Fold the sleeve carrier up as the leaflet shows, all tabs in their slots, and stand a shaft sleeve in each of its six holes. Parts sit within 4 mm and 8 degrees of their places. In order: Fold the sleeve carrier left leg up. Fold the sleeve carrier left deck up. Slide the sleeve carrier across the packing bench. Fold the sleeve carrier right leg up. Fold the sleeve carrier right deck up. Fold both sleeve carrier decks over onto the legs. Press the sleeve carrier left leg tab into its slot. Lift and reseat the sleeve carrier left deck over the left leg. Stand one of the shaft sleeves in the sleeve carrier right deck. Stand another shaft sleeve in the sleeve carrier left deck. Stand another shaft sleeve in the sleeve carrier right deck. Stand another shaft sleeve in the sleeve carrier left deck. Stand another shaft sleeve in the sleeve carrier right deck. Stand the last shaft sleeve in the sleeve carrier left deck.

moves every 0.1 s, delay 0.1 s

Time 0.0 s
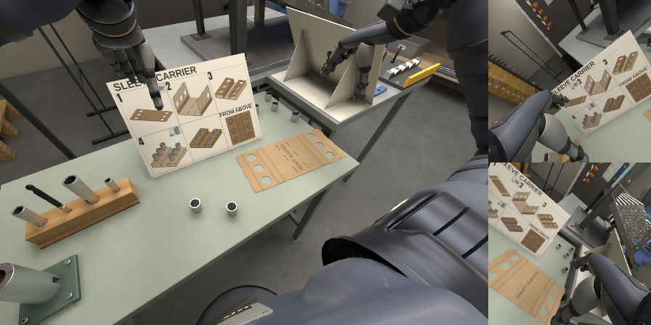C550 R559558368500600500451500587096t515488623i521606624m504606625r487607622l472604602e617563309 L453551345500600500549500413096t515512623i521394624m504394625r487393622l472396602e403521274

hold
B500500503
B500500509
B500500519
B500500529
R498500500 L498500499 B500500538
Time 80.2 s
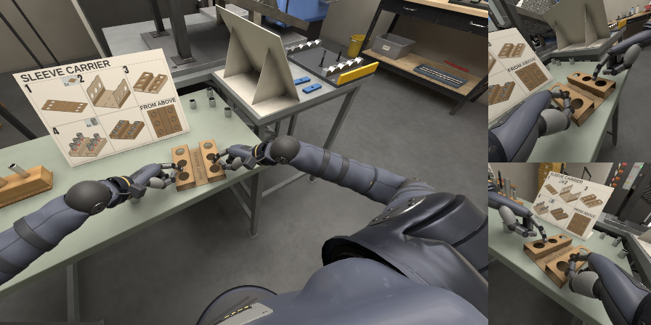C550 R487626349461591488435482574000t533578595i528608622m506541564r490537559l478537554e597599311 L444626335539591514493518402000t533422594i528394622m505460564r490462559l478463555e378584238

R501508500i501500500 L499508499
R502509500 L498510499i499500500
R502509501 L498510500i499502501
Ri498497501
Li498503502
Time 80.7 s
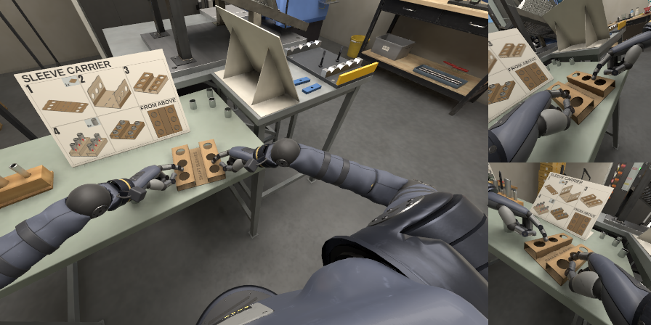C549 R487628349460591488435481573000t533578595i531612620m506541564r490537559l478537554e598599311 L444627335539591515493520402000t533422594i531390621m505460564r490462559l478463555e378585237

Li497503502
R500506502 Li496503502
R499501501i496495502 L500506501
R497491499498502497500 L501504501
R492485496498506494500i497495503 L501504501i496503501
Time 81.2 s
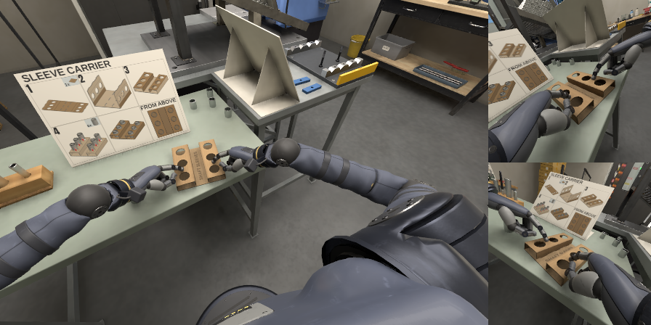C549 R487626348461591488435482574000t533578595i528609621m506541564r490537559l478537554e597600311 L444627334539591515493519402000t533422594i530389621m505460564r490462559l478463555e379585237

R486485493498511492500i499498501 Li496503501
R480488490497514490500i501502499
R476491489498514489500i502503499 Li497504501
R474498490499511490500i502503499 Li497505502
R476510492501505491500
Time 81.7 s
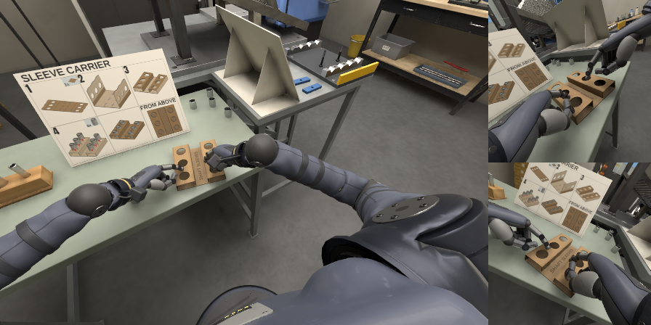C549 R476621343475596492452495588000t533578595i529610622m506541564r490537559l478537554e574610318 L445627334539591515492519402000t533422594i529389621m505460564r490462559l478463555e379585237

R482519495501501494500 Li497506502
R491521498
R496518499
R494510498
R491504498
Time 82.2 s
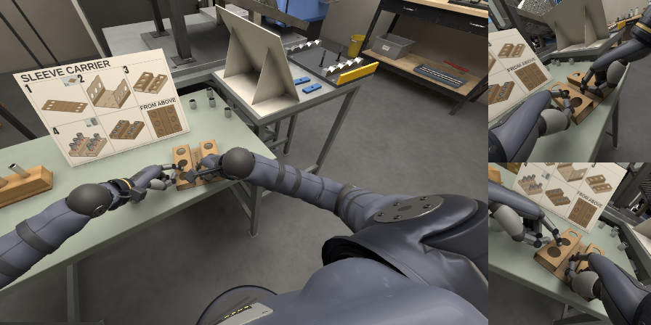C549 R470629341480598493453496588000t533578595i529610621m506541564r490537559l478537554e567614316 L445627334539591515492519402000t533422594i528389621m505460564r490462559l478463555e378585237

R492502498 Li498506502
R495501499
R496501499
R496502499
R496501499500499499500 L500505500i498506502
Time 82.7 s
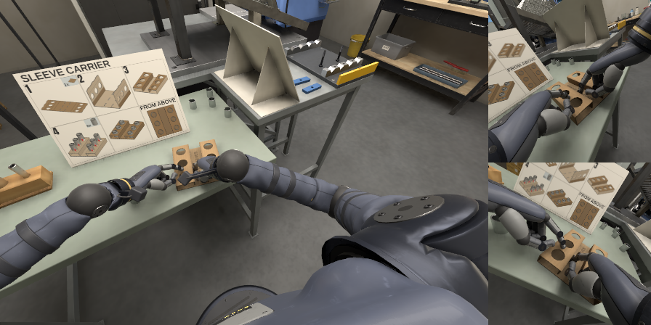C550 R468630340480598494453496588000t533578595i527609622m506540564r490537559l478537554e564615316 L444627334539591515493519402000t533422594i528390621m505460564r490462559l478463555e378585237

R496501498i503501499
R496501499
R496501499 L500506500i499506503
R495501499i505502499m500499501
R497501499i505501499
